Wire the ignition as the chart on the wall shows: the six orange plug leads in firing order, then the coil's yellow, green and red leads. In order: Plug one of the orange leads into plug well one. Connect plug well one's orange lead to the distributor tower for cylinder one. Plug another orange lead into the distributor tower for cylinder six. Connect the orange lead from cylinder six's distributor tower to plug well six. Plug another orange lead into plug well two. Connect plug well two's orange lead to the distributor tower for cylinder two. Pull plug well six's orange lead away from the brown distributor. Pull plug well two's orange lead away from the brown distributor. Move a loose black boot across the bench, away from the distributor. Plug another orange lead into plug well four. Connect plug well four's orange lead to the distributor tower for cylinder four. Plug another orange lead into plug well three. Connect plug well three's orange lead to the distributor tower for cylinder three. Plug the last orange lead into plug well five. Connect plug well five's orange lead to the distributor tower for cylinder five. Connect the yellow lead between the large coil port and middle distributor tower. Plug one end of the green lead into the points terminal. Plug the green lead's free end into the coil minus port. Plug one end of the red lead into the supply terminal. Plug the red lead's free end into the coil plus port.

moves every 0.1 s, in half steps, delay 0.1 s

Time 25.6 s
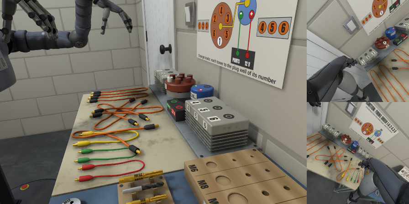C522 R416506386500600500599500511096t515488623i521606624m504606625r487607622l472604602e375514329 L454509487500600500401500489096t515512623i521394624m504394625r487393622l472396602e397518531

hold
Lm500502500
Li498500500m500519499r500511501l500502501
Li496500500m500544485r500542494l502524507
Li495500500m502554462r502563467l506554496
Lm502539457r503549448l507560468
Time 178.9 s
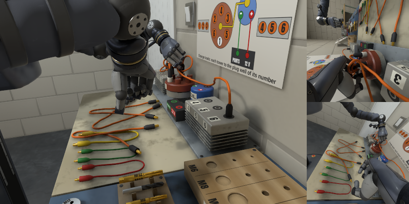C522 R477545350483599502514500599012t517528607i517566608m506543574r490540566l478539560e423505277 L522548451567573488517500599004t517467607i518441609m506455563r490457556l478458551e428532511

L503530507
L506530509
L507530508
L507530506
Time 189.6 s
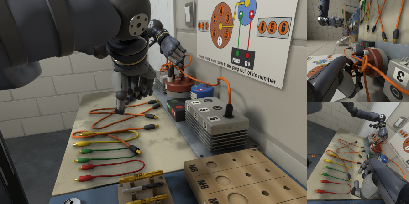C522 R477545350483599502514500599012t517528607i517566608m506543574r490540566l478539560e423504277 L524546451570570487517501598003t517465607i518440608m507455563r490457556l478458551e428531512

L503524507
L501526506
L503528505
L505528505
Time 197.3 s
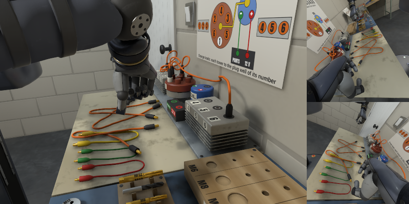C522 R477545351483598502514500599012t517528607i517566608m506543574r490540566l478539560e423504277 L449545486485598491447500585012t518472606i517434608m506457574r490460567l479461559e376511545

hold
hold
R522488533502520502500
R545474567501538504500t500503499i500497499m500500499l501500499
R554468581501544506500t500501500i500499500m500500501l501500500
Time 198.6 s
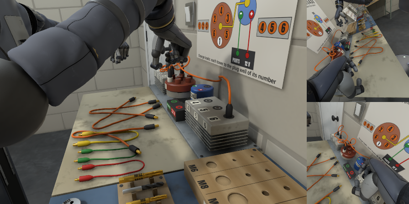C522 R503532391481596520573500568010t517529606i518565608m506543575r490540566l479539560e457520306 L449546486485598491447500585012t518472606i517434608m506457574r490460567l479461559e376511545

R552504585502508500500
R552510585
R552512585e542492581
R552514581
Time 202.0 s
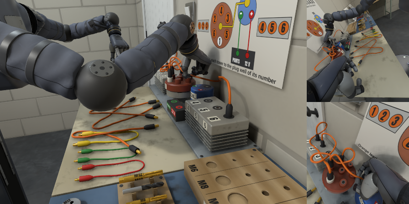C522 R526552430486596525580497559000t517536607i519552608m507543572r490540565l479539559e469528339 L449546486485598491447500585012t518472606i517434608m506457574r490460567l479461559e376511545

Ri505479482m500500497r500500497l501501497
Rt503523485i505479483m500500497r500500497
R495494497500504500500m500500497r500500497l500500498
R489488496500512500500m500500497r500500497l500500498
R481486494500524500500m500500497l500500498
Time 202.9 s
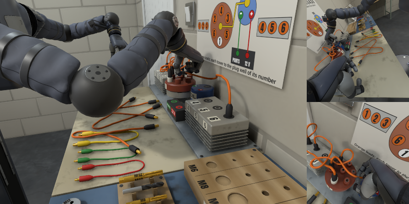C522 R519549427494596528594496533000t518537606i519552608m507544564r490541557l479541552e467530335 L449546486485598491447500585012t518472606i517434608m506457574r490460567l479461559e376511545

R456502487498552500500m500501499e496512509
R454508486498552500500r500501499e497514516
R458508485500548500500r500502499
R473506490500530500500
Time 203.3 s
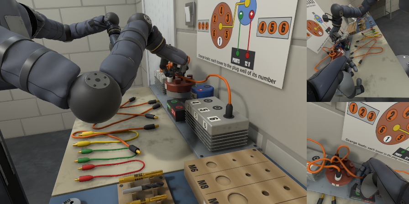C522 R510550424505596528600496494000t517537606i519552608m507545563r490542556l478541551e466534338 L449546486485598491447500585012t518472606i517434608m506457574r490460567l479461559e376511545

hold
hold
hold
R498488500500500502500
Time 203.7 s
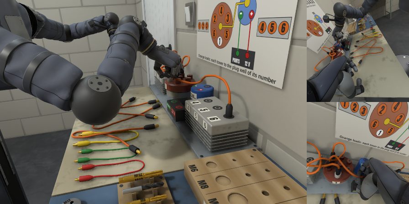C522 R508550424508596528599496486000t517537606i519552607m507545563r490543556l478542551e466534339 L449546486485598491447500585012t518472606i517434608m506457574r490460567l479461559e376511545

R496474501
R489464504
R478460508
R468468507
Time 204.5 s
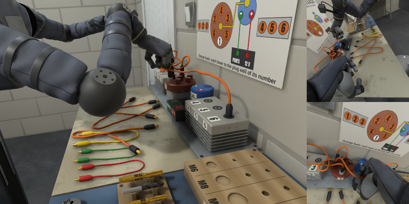C522 R499544426507596528599497485000t517537606i519552608m507545563r490543556l478542551e466534343 L449546486485598491447500585012t518472606i517434608m506457574r490460567l479461559e376511545

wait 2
R498500500
Ri505479484
Rt502516490i503486489m500500502r500499502l500500501
Rt501502497i500501497m500500504r500499504l500499503
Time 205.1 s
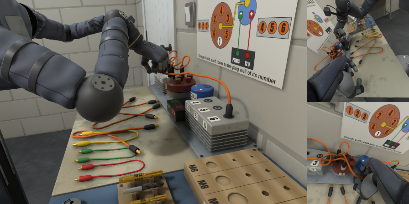C522 R497546426507596528599497485000t517537606i519552608m507545563r490543556l478542551e466535342 L449546486485598491447500585012t518472606i517434608m506457574r490460567l479461559e376511545

Rt500492501i498512500m500498508r500496507l501498507
Rt500489502i498514501m499499509r500498507
Rt500490502i498512501r500499505
Rt500496501i499507500r500501503l500500502
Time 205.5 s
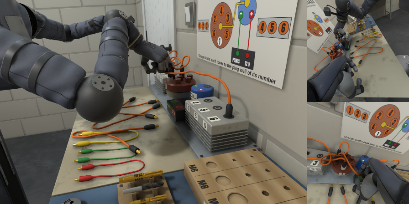C522 R497546426507596528599497485011t517529606i517566608m506543572r490540564l479539558e466535342 L449546486485598491447500585012t518472606i517434608m506457574r490460567l479461559e376511545

Rm500500501r500500502
R498496498t500501500i500500499e503492497
R499484496i501497499
R497468493i501496499
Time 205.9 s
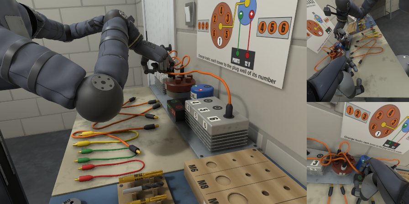C522 R497545425507596528599497486015t517527607i517571608m506543574r490540566l479539559e467534342 L449546486485598491447500585012t518472606i517434608m506457574r490460567l479461559e376511545

R497452493i500496499
R497442493i500496499
R497460493i500496499
hold
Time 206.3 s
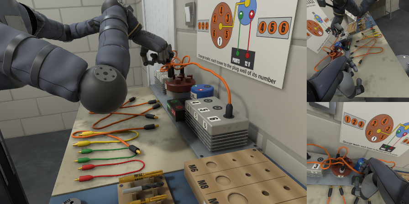C522 R497535425507596528599497486013t517528607i517569608m506543574r490540566l479539559e469529344 L449546486485598491447500585012t518472606i517434608m506457574r490460567l479461559e376511545

Ri501495499
Rm500500501
R496498491500498500500i501495498
R489498463498480500500i500496498
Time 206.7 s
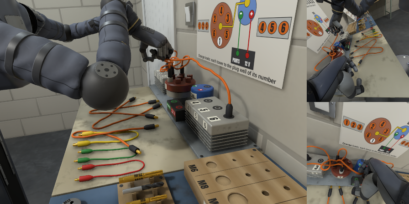C522 R497535424507596528599497486012t517528607i518567609m506543574r490540566l479539559e469529344 L449546486485598491447500585012t518472606i517434608m506457574r490460567l479461559e376511545

R484498431496460501500
R480498412496450501500e467494376
R477496405498448502500i500494496m501501500e456486372
R476496403498450502500i501493495
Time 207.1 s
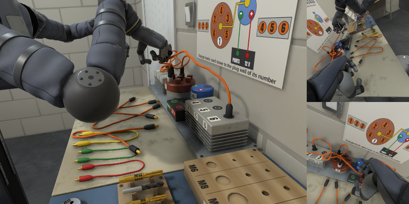C522 R494535411498597525599498516013t517528607i517568609m506543575r490540566l479539559e463528321 L449546486485598490447500585012t518472606i517434608m506457574r490460567l479461559e375511545

R475498407496450501500i501492495
R478500413498448502500i500500501
R481506418498448502500i499503502
R481512418498448500500
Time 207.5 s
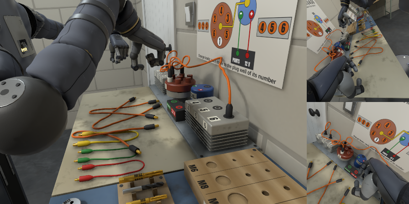C522 R488535392488597520586500552011t517528607i518563607m507544574r490540566l479539559e448523298 L449546485485598491447500585012t518472606i517434608m506457574r490460567l479461559e376511545

R481516418498448498500m499499500
R479520416498446498500 L498498500
R479522416497446497500
R479524416497446497500
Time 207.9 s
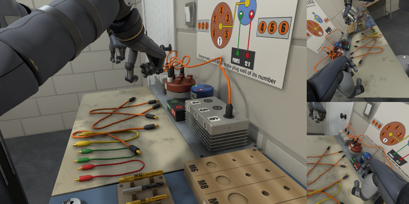C522 R483539373484598513559500581011t517528607i517566607m506543574r490540566l479539559e433516284 L449545486485598491447500585012t518472606i517434608m506457574r490460567l479461559e375511545

R477526415498446498500
R477526415498446498500
R478524422498450498500 L500500498
R486514452500468498500
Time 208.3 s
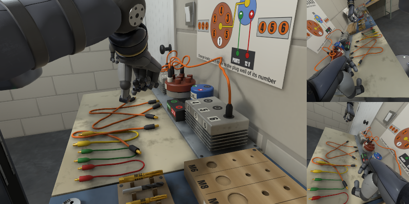C522 R478544355483598504523500597011t517528607i517566607m506543574r490540566l479539559e424508278 L449546486485598491447500585012t518472606i517434608m506457574r490460567l479461559e376511545

R496506483
hold
hold
L511492494500476498500i500501499
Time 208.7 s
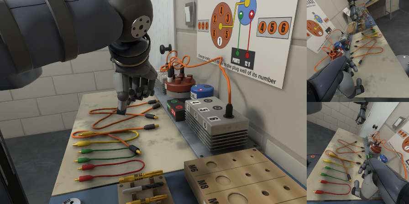C522 R477546351483598503514499599011t517528607i517566607m506543574r490540566l479539559e423507277 L449546486485598491447500585012t518472606i517434608m506457574r490460567l479461559e376511545

L523482489500454498500t500497499i501503498m500500499r500500499
L527478487502446498500t499500500i500501500m501500500
L527480489502444498500t500498499i500502499m500500499
L527480487500444498500t500500501i499499501m500500501
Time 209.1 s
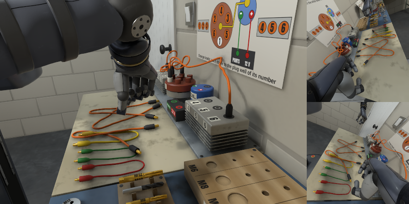C522 R477546351483598503514499599011t517528607i517566607m506543574r490540566l479539559e423507277 L454542483489599488423500564010t517471606i518436607m507457574r490460566l479461559e375509545

L525480487500444498500i500499500e515498499
L525482487502444500500e529504498
L526482485502446500500
L526480485502446498500
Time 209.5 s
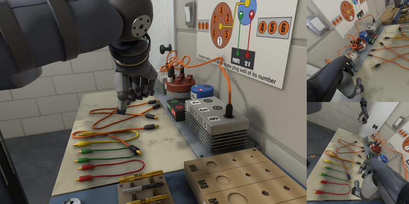C522 R477546351483598503514499599011t517528607i517566607m506543574r490540566l479539559e423507277 L459539481495599486405500532009t517470607i518435607m506457574r490460566l479461559e378509545

L528480485502444498500
L527482487502444500500
L528480485502444500500
L528478485504444501500
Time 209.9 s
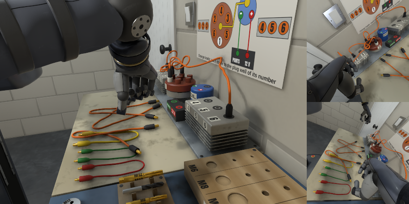C522 R477545351483598503514499599011t517528607i517566607m506543574r490540566l479539559e423508277 L466534478502599487401500486010t517470607i518435607m506457574r490460566l479461559e397514540

L526480485504446501500
L526482485502446502500e589482458
L528482483502446502500e584458459
L534484483504450501500e578448459
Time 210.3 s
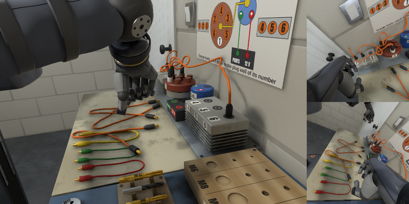C522 R477546351483598503514499599011t517528607i517566607m506543574r490540566l479539559e423508277 L471530475506599489412500452010t517470607i518435607m506457574r490460566l479461559e411514534

L543490479502456502500e567438463
L557498473502468502500e560438460
L572504468502480500500e554444456
L582512460500490500500e554448450
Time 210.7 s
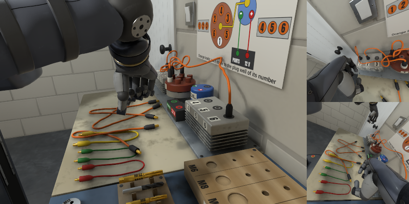C522 R477545351483598503514499599011t517528607i517566607m506543574r490540566l479539559e423507277 L483528469508599493434500425010t517470607i518435607m506457575r490460566l479461559e430498522

Re502500500 L584520459500494500500e548448449
R500498500 L577530463500494498500e542462448
L564540471501490496500e537496451
L543552479503484497500e532520454
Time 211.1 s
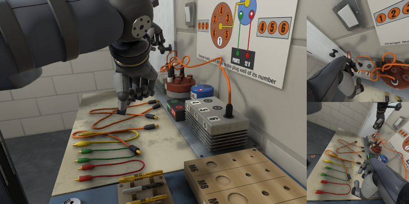C522 R477546351483598503514499599011t517528607i517566607m506543574r490540566l479539559e423507277 L500533461508600495439501421010t517470607i518435607m506457575r490460566l479461559e439491511

L523560487503482497500e527528461
L509540494502488498500
L502514498
hold
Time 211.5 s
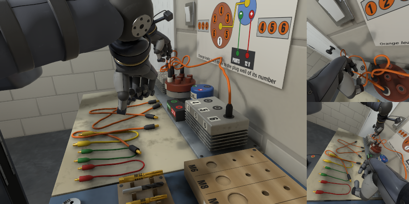C522 R478545351483598503514499599011t517528607i517566607m506543574r490540566l479539559e423507277 L505542459510599498448504415010t517470607i518435607m506457575r490460566l479461559e443495506

hold
L502508500
L504520501
L502524500
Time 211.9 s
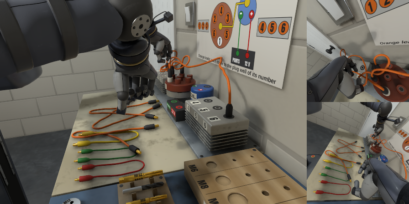C522 R477545351483598503514499599011t517528607i517566607m506543574r490540566l479539559e423507277 L506544459510599498447503415010t517470607i518435607m506457575r490460566l479461559e443496506

L502522500
L500514500
hold
L500500500
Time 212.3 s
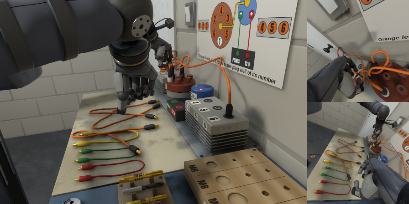C522 R477545351483598503514499599011t517528607i517566607m506543574r490540566l479539559e423507277 L506548459510599498447503415010t517470607i518435607m506457575r490460566l479461559e443498506

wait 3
Lt500495500i500504501
hold
Li500505500
Li501506500
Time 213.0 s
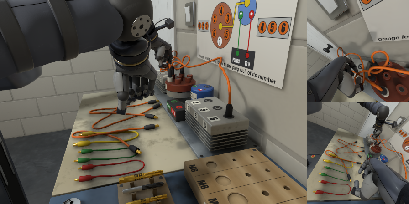C522 R477545351483598503514499599011t517528607i517566607m506543574r490540566l479539559e423507277 L506548459510599498447503415005t517467607i518438608m506457574r490460566l479461559e443498506

Li501506500
Lt500499500i501505500
Lt500498499i500506499
Lt500497499i500506499
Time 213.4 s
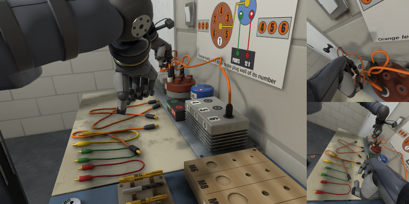C522 R477545351483598503514499599011t517528607i517566607m506543574r490540566l479539559e423507277 L506548459510599498447503415000t517465607i519444608m506457574r490460566l479461559e443498506

Lt500496500i501505499
Li501505498
Lt501496497i501505497
Lt502486491i503514490m500500497r500499498l500500498
Lt503479485i505520484r500500497
Lt504476483i506522482m500500497r500500497l501500497
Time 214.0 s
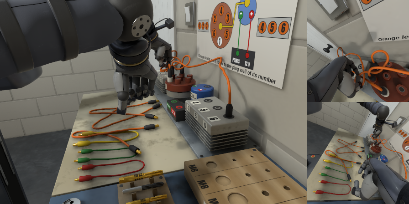C522 R477545351483598503514499599011t517528607i517566607m506543574r490540566l479539559e423507277 L506548459510599498447503415000t517463606i519448608m506457572r490460564l479460558e443498506

Li505521483m500500497r500500497
L500496502500502500500m500500497r500500497l501499498
L503486507500506500500m500500497r500500497l500500498
L509474516500514498500i505521483m500500497r500500497l500500498
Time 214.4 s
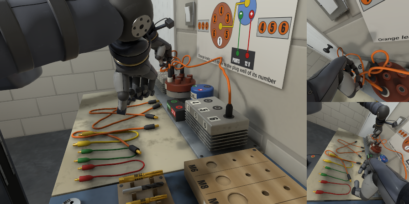C522 R477545351483598503514499599011t517528607i517566607m506543574r490540566l479539559e423507277 L506547460510599498446503416000t518463606i519448608m507456569r490460561l479460555e442498506

L515466526500524498500m500500497l500500498
L518458530500534500500m500500497r500499497l500499498
L521450535500542500500m500500497l500499498
L522446541500546500500m500499498e461472549
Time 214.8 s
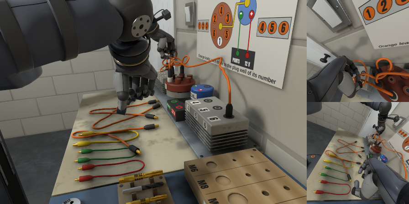C522 R477545351483598503514499599011t517528607i517566607m506543574r490540566l479539559e423507277 L510539465509599496430504428000t518463606i519448608m507456565r490459558l479459552e439494512

L521446545500546500500m500499498r500499499l500499499e459474547
L518452551498546500500m500499499e455486548
L515458554498548500500r499498499e456492544
L511470545500538498500e464494533
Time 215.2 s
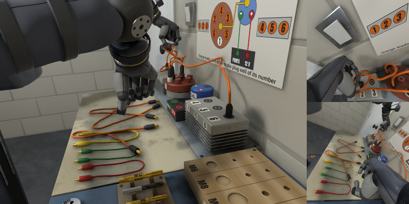C522 R477545351483598503514499599011t517528607i517566607m506543574r490540566l479539559e423507277 L514528476507599492408503461000t518463606i519448608m507455563r490458556l478458551e428489524

L505486524500518498500
hold
hold
L500498500
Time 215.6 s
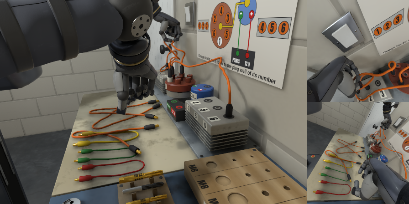C522 R477545351483598503514499599011t517528607i517566607m506543574r490540566l479539559e423507277 L515526479507599492405504469000t518463606i519448608m507455563r490457556l478458551e426489526

hold
L500500502t503477484
Lt502484489i503513489m500500502r500501502l500501501
L500500500t500497497i500499497m500501507r500502506l501502505
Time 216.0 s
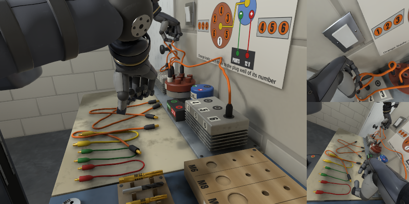C522 R477545351483598503514499599011t517528607i517566607m506543574r490540566l479539559e423507277 L515526479507599492405504468000t518463606i519448608m507455563r490458556l478458551e426489526

Lt500505500i499490500m500500507r501503506l501503506
Lt500507500i499489500m500500504r500501507l501501506
Lt500507501i499491501m500500502
Lt500503500i500497500m499501505r500500502l500500502
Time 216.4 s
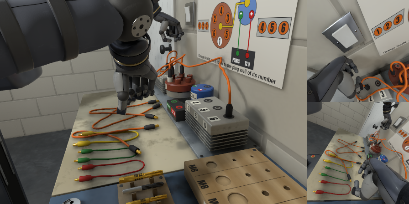C522 R477545351483598503514499599011t517528607i517566607m506543574r490540566l479539559e423507277 L515526479507599492405504468008t518469606i518437608m507456570r490460565l479461558e426489526

Lr500500501
L498498500t500499500i500501500m500500503r500500501
L496492499
L492484498
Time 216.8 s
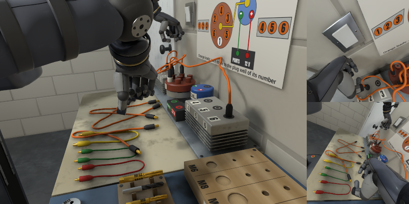C522 R477545351483598503514499599011t517528607i517566607m506543574r490540566l479539559e423507277 L515525479507599492405504469008t518469606i518437608m506457574r490460566l478461559e425489526

L488480497
L480480496500500502500
L461480492
L436482484
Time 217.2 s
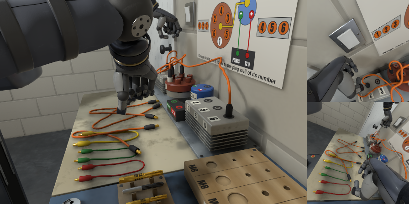C522 R477545351483598503514499599011t517528607i517566607m506543574r490540566l479539559e423507277 L511521478506599492405504469007t518469606i518437608m506456575r490460566l478461559e424487527

L410484481
L404486482e459492528
L439494489e474492517
L480500496e493492503
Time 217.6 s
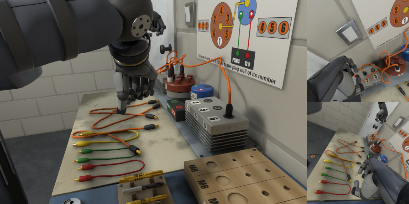C522 R477545351483598503514499599011t517528607i517566607m506543574r490540566l479539559e423507277 L493518474507599492405504468007t518469606i518437608m506456575r490460566l478461559e416486533

hold
hold
hold
L499500496500504500500t500501500i500499500
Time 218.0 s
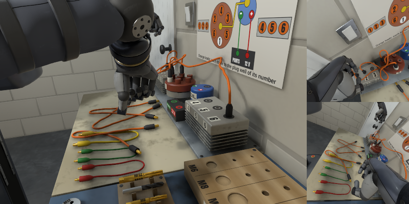C522 R478546351483598503514499599011t517528607i517566607m506543574r490540566l479539559e423507277 L493518474506599492405503469007t518469606i518437608m506456575r490460566l478461559e416485533

L499510477502522500500t499504500i499497500
L501522459506542501500
L500526451508550502500
L497526448507552504500
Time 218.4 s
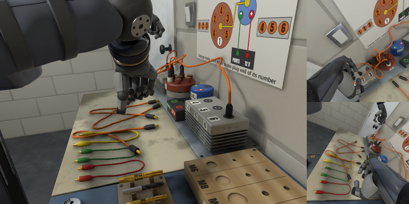C522 R477545351483598503514499599011t517528607i517566607m506543574r490540566l479539559e423507277 L493522467503600495400503494012t517472606i517434608m506456575r490460566l478461559e418487532

L497526446506552501500
L497528448506552501500
L496528450506552501500
L497528448504552499500e517508487
